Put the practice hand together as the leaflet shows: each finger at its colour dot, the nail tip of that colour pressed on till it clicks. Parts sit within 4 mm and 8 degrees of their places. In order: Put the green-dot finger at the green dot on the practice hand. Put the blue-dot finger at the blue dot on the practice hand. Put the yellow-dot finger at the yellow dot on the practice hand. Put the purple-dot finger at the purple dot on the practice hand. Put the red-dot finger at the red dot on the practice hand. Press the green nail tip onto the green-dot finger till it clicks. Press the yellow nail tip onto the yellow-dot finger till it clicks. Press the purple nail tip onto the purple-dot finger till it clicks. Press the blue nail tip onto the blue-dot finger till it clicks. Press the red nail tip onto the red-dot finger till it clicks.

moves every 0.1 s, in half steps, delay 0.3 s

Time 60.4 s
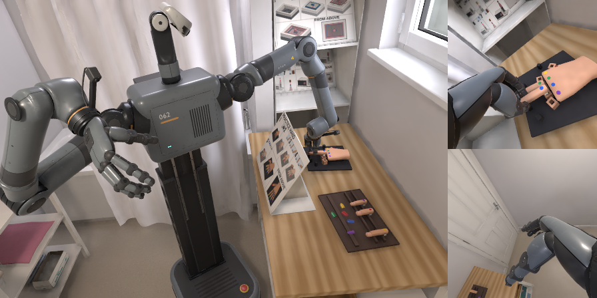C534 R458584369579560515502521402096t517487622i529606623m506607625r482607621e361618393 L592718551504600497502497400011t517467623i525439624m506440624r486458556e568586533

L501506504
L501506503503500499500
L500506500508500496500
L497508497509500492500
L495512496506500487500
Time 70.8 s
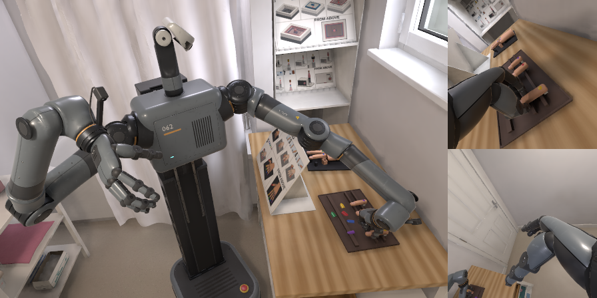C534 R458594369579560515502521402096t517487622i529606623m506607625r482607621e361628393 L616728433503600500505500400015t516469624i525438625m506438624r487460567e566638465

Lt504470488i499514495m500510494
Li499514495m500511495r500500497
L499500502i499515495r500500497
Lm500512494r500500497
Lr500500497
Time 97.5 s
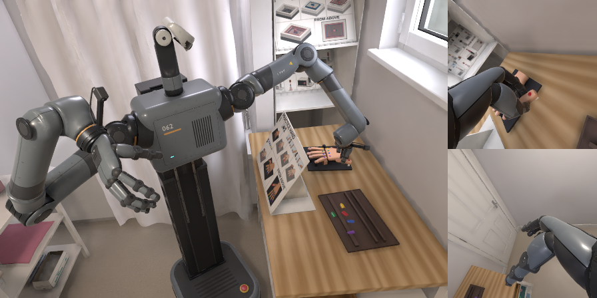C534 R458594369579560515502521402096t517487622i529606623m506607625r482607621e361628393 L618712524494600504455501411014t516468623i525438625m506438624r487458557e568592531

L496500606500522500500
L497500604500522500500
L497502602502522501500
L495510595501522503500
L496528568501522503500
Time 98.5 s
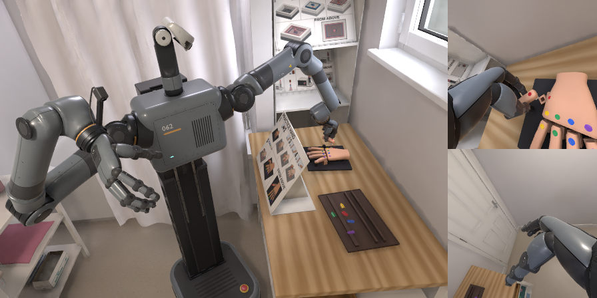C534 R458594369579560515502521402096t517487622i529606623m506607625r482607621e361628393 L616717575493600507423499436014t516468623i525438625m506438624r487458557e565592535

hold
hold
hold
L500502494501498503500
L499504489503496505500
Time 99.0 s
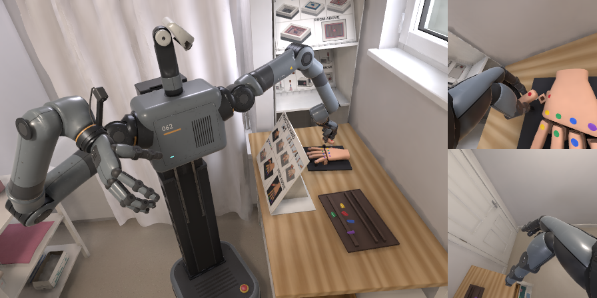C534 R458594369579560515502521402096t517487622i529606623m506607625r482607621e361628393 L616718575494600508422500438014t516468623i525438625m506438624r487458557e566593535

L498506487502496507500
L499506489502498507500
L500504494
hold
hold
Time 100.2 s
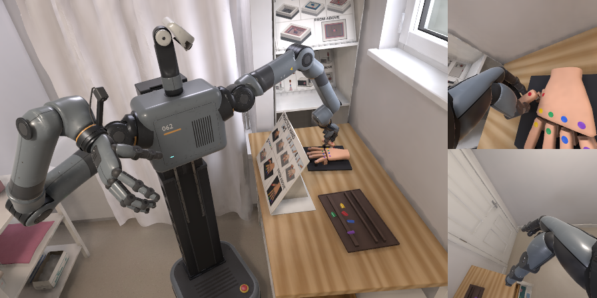C534 R458594369579560515502521402096t517487622i529606623m506607625r482607621e361628393 L616720573488599509423497436014t516468623i525438625m506438624r487458557e566594534

L500506500501500492500
L497508501497500489500
L496510501494500487500
L495510503491500489500
L497512503492500493500
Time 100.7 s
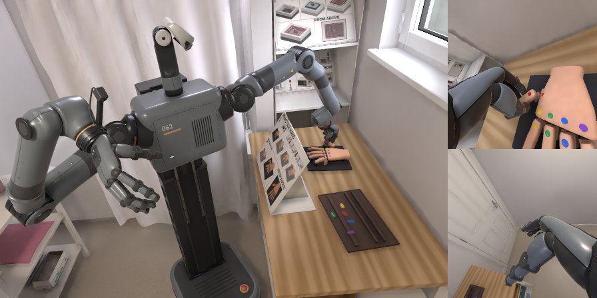C534 R458594369579560515502521402096t517487622i529606623m506607625r482607621e361628393 L616722573491599509423499436014t516468623i525438625m506438624r486457556e567596534

L497512501493500496500
L499512502495500496500
L497508501497500497500
hold
L500508500
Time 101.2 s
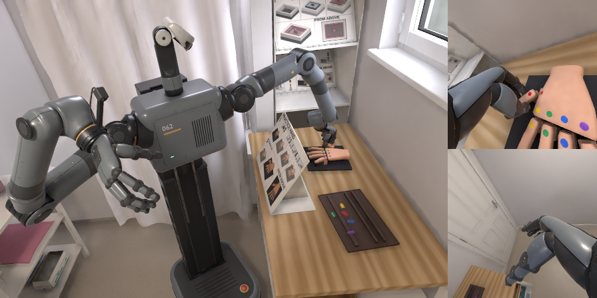C534 R458594369579560515502521402096t517487622i529606623m506607625r482607621e361628393 L616725573499600502423500436014t517469623i525438625m506438624r486457556e568598534

hold
Lt504478492i499512496m500509496
Lt501493498i500504499m500503499
Lt500501500i500499500m500499500
Lt500501500i500499500m500499500
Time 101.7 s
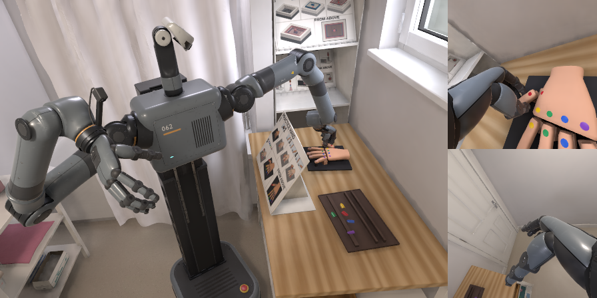C534 R458594369579559515502521402096t517487622i529606623m506607625r482607621e361628393 L616725573501600501423501436014t517469623i525438625m506438624r486457556e568599534

Lt500501500i500498500m500498500
Lt500502500i500498500m500498500
Lt500503500i500497500m500496500
Lt500503500m500497500
Lm500499500r500501504
Lr500503506
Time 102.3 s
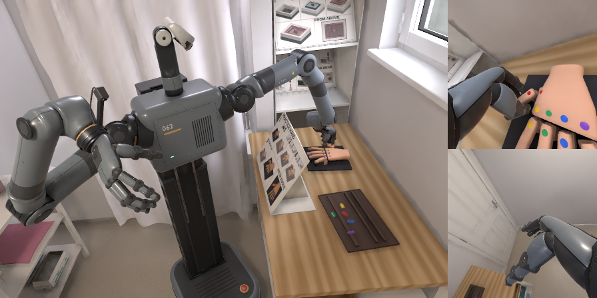C534 R458594369579560515502521402096t517487622i529606623m506607625r482607621e361628393 L616726574500600500423500436020t516471624i525435625m506435624r486457556e568599534

Lr500503507
L500496500m500500501r500501505
L500490500r500500504
L499478496500496500500
L498466493500490500500r500500502
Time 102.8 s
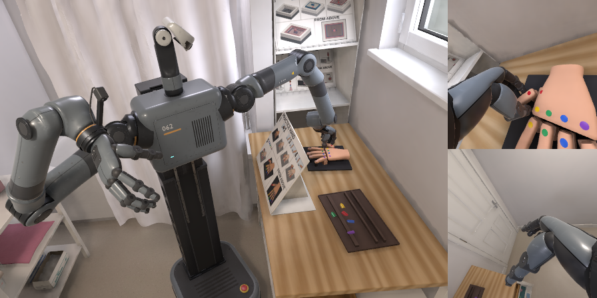C534 R458594369579560515502521402096t517487622i529606623m506607625r482607621e361628393 L615726574500600500423501436025t516474624i525433625m506433624r487460562e568599534

L498462487500480500500
L494464479500470500500
L495468471500466500500
L494470468497464501500
L491476463497464501500e487480508
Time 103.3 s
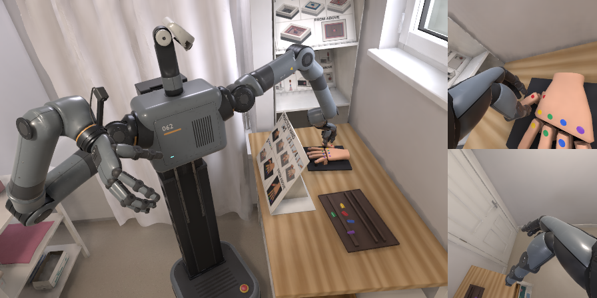C534 R458594369579560515502521402096t517487622i529606623m506607625r482607621e361628393 L615719572501600501429501430025t516474624i525433625m506433625r487460566e566593534

L489482456500464500500
L486490447500464500500
L485494444499464502500
L486498441499464502500
L487500439500464500500
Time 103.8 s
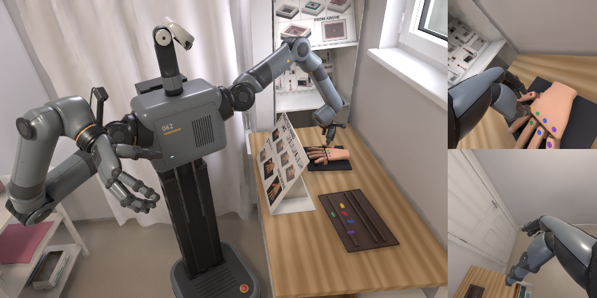C534 R458594369579560515502521402096t517487622i529606623m506607625r482607621e361628393 L613712562501600501456501410025t516474624i525433625m506433625r487460567e563586535

L485500438500464500500
L485498438498464499500
L487498439500464500500
L485500438499466502500
L485500438499466502500
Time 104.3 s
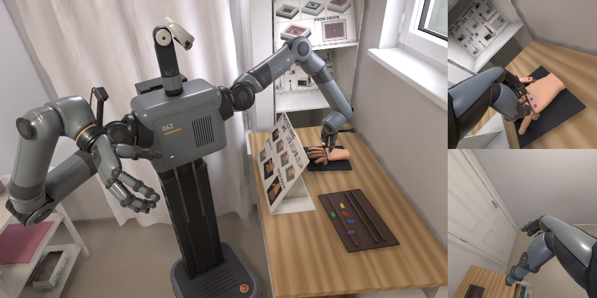C534 R458594369579560515502521402096t517487622i529606623m506607625r482607621e361628393 L609711546500600501489501401025t516474624i525433625m506433625r487460567e564587534

L486500441500466500500
L490498448500470500500
L492500461500476500500
L494500479
hold
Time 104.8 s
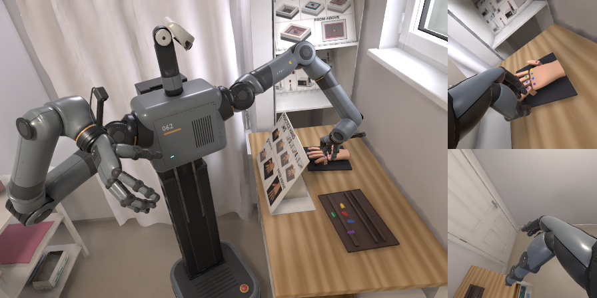C534 R458594369579560515502521402096t517487622i529606623m506607625r482607621e361628393 L605710529500600500523500403025t516474624i525433625m506433625r487460567e567592532

hold
hold
hold
hold
Lt500504501i500494501m500503498
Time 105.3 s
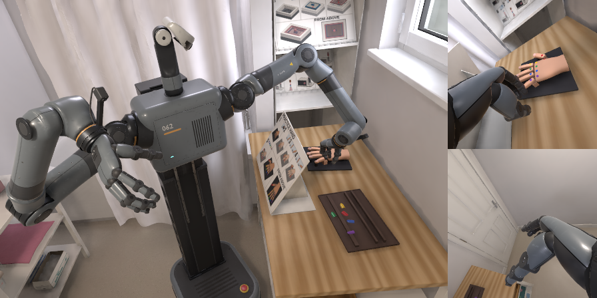C534 R458594369579560515502521402096t517487622i529606623m506607625r482607621e361628393 L604710524500600501533500406025t516474624i525433625m506433625r487460567e568594530

Lt500516502i502482502m500515486
Lt500529501i502473501m500523468
Lt501532498i503470498m500517462
Lt501524496i502479497m500507467
Lm500502484
Lm500502493
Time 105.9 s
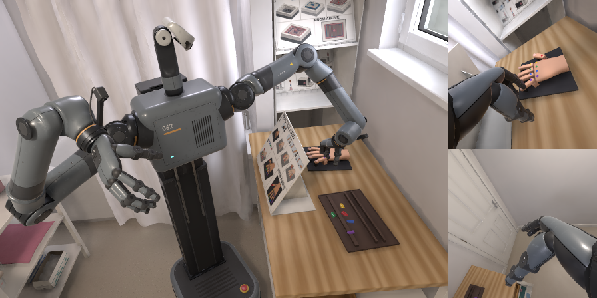C534 R458594369579560515502521402096t517487622i529606623m506607625r482607621e361628393 L604710524500600500533500405041t516489626i527415627m506449609r487460567e568594531

Lm500500496
L499500496t499498501i499507501
L490504467t500492502i499513502
L482508435t500489502i499515499
L477510412500502500500t500488501i499512495
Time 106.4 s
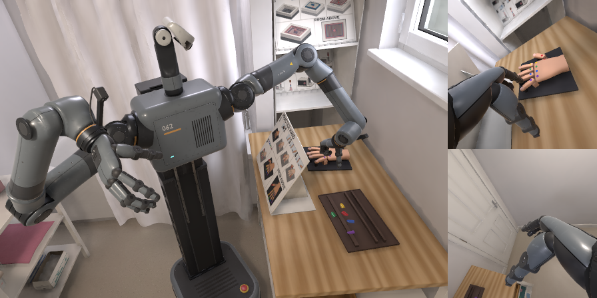C534 R458594369579560515502521402096t517487622i529606623m506607625r482607621e361628393 L604710524500600500533500405071t517513622i529395624m506457576r487460567e568594531

L472512400t500489497i499511489
L472514396499502502500t500490493i499511486
L470512399t500489486i499510489
L470512399498502499500t500489486i499510494
L472514400498504499500t500490491i500503499e519538449
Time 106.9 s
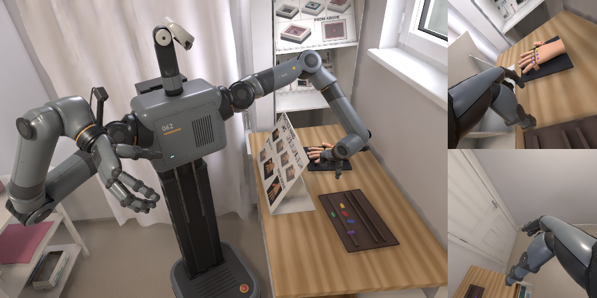C534 R458594369579560515502521402096t517487622i529606623m506607625r482607621e361628393 L598713503500600500532500405043t517496623i527418617m506456575r487460567e572599526

L472520406t500492497i500502500e517542444
L474526413500502500500t500496499i499506499m500500499r500500499e513544441
L477536429t500499499i500502500m500500501r500500501
L484542442t500500499i500501500m500500501r500500501
L486544453500502500500t500493498i499506498m500500498r500500498
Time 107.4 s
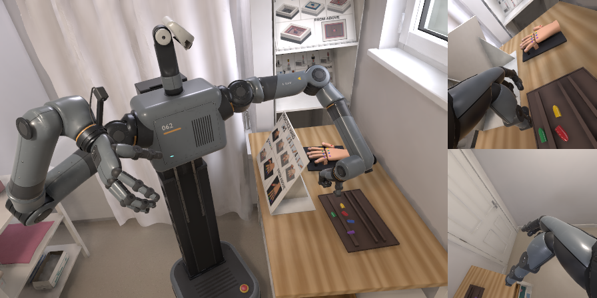C534 R458594369579560515502521402096t517487622i529606623m506607625r482607621e361628393 L590717477500600500530500404022t517481608i526428609m506456575r487460567e577610514

L489538463t500499500i500499500m500501500r500500499
L494524479t500498500i500501500m500501500
Lt500501501i500496501m500500501r500500501
L499500502498500499500r500500501
L499498502
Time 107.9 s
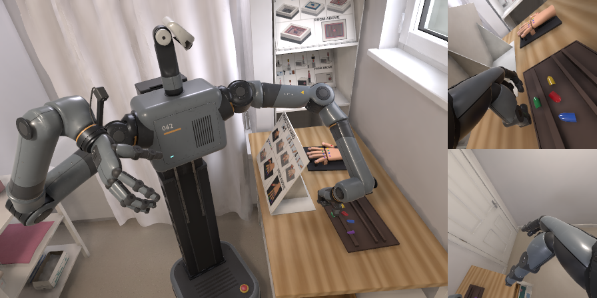C534 R458594369579560515502521402096t517487622i529606623m506607625r482607621e361628393 L587728463499600500528501404016t517477607i526432608m506457574r487460566e578622500

hold
hold
hold
L513520504
L522540510
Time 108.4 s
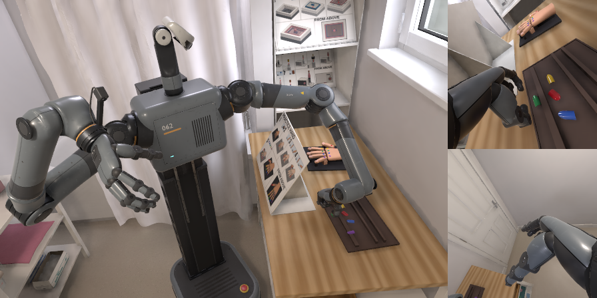C534 R458594369579560515502521402096t517487622i529606623m506607625r482607621e361628393 L587728463500600500528500404018t517477608i526430609m506456575r487460567e578623500

L516542510
L507532504
L502518501
hold
hold
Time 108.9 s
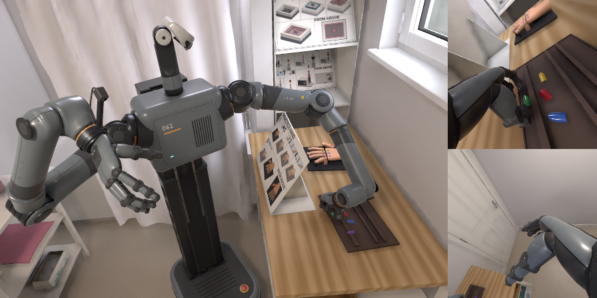C534 R458594369579560515502521402096t517487622i529606623m506607625r482607621e361628393 L590735464499600500528500404018t517477608i526430609m506456575r487460567e577627498

hold
Li500500501
hold
Lt500497500i500502500
L498500499t500495500i500505500
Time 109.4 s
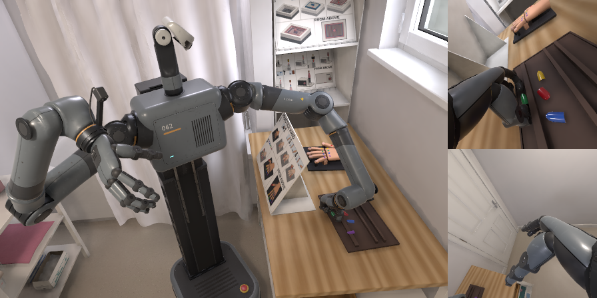C534 R458594369579560515502521402096t517487622i529606623m506607625r482607621e361628393 L590736464500600500528500404018t518477607i526430608m506456575r487460567e577629497

hold
Li500505500
L500498500i500502500
Lt500502499
Lt500499499i500503499m500500497r500500497
hold
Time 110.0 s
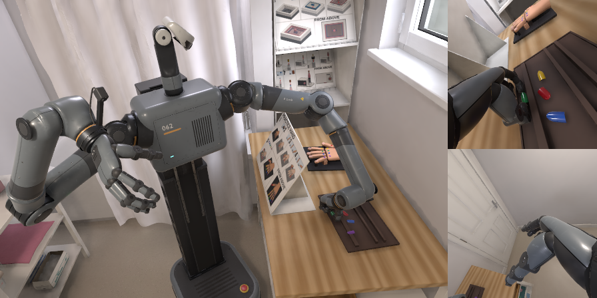C534 R458594369579560515502521402096t517487622i529606623m506607625r482607621e361628393 L590736464500600500528500404011t517473608i526434609m506456575r487460567e577629497

Lt500497500i500504499m500500497r500500497
Lm500500497r500500497
Lt501497499i500504499m500500497r500500497
L500500500t501496499m500500497r500500497
Lm500500497r500499498
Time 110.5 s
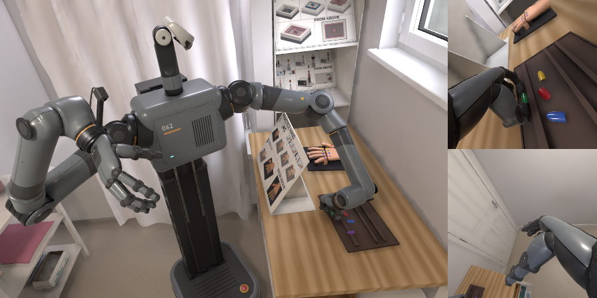C534 R458594369579560515502521402096t517487622i529606623m506607625r482607621e361628393 L590736464500600500528500404011t517473607i526436609m506456572r487460564e577628497

hold
hold
L500490500
L499476502500498500500
L499452508500494500500
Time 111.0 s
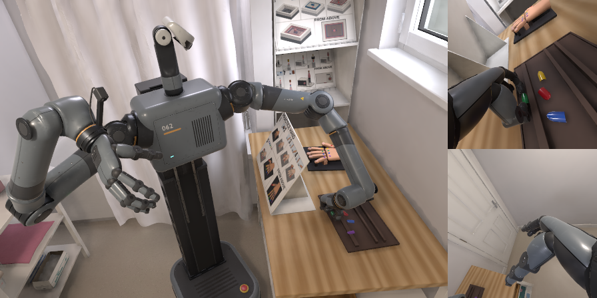C534 R458594369579560515502521402096t517487622i529606623m506607625r482607621e361628393 L590736464500600500528500404010t517473608i525437609m506456567r487459560e577628497

L499432521498488499500
L497430546495478496500
L497442571496470494500
L497466592496464494500
L495488602494460494500
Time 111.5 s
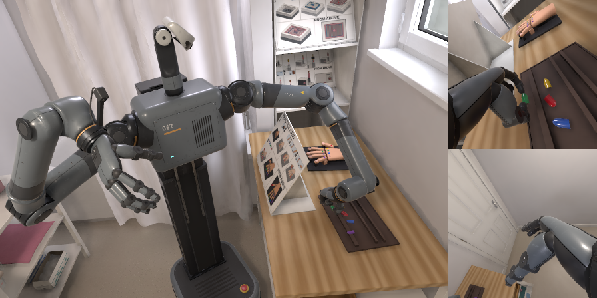C534 R458594369579560515502521402096t517487622i529606623m506607625r482607621e361628393 L590726466500600499533499405010t517473608i525437609m506456567r487459560e578621503

L495498604494460494500
L495500604496460492500
L495500604496460492500
L495498604494460492500
L497498604494460492500
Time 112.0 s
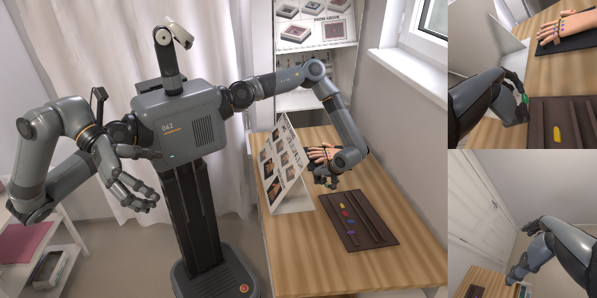C534 R458594369579560515502521402096t517487622i529606623m506607625r482607621e361628393 L588718490508600495562491422010t517473608i525437609m506456567r487459560e574605523

L497500604494462494500
L495500604494462492500
L495500604494460492500
L495500604494460492500
L495500604492462491500
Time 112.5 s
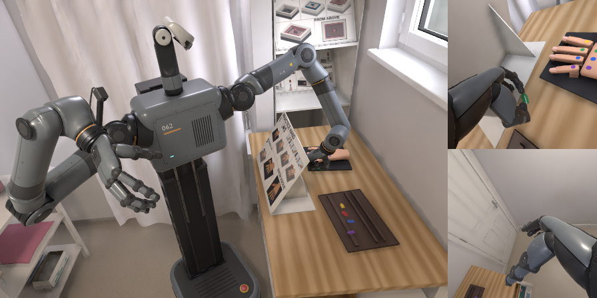C534 R458594369579559515502521402096t517487622i529606623m506607625r482607621e361628393 L587718518517598495585482451010t517473608i525437609m506456567r487459560e567592532

L493502603494462492500
L496508600495462490500
L496518581497468491500
L498524556500476494500
L499518527
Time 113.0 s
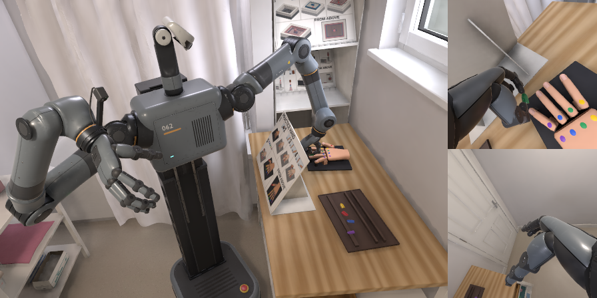C534 R458594369579560515502521402096t517487622i529606623m506607625r482607621e361628393 L586719546526597498596474487010t517473608i525437609m506456567r487459560e563586535

hold
hold
hold
hold
L500500500
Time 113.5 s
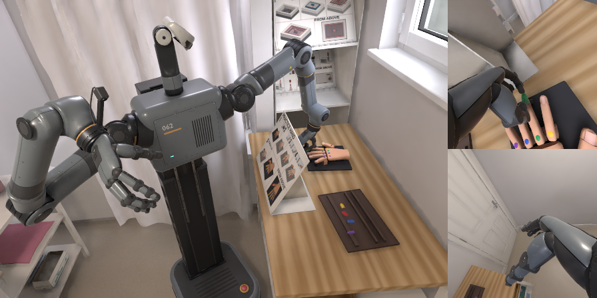C534 R458594369579560515502521402096t517487622i529606623m506607625r482607621e361628393 L586723560530595502595470504010t517473608i525437609m506456567r487459560e564590536

hold
L500500500500498500500
hold
Lt501496498i500504499r500499499
hold
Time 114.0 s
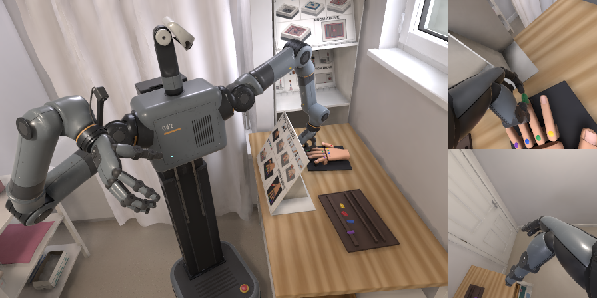C534 R458594369579560515502521402096t517487622i529606623m506607625r482607621e361628393 L586723560531595502595469504010t517473608i525437609m506456567r487459560e564590536

L501500498499498502500
L501502496
L501502496501496503500
L501502496501496504500
L499504496
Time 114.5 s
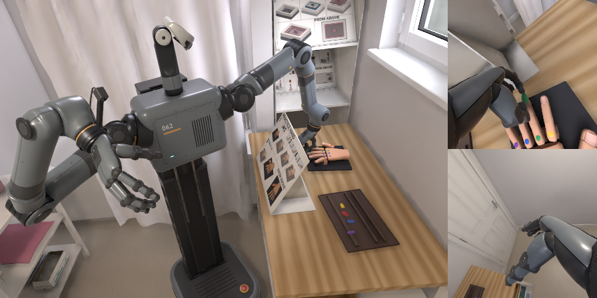C534 R458594369579560515502521402096t517487622i529606623m506607625r482607621e361628393 L586723559530595503595470506009t517472607i525436610m506456567r487458559e564591536

L499508497
L499512497
L498510499
L500506500
hold
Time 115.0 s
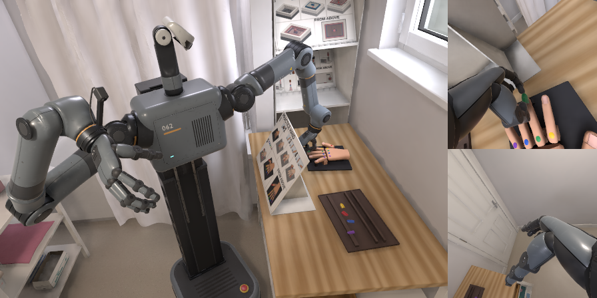C534 R458594369579560515502521402096t517487622i529606623m506607625r482607621e361628393 L586724559528596503596472507009t517472607i525436610m506456567r487458559e565592536

hold
hold
L500502500
hold
L498502499
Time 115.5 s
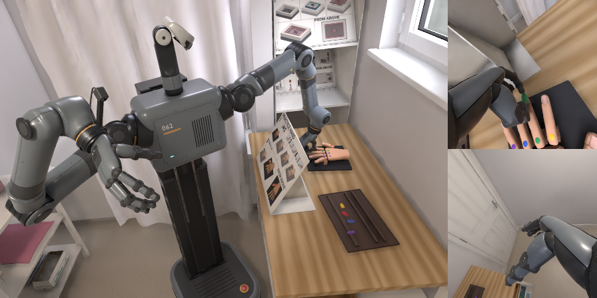C534 R458594369579560515502521402096t517487622i529606623m506607625r482607621e361628393 L586725559528596503596472507009t517472607i525436610m506456567r487458559e566593536

L498502499
hold
hold
L498502499
L499504497
hold
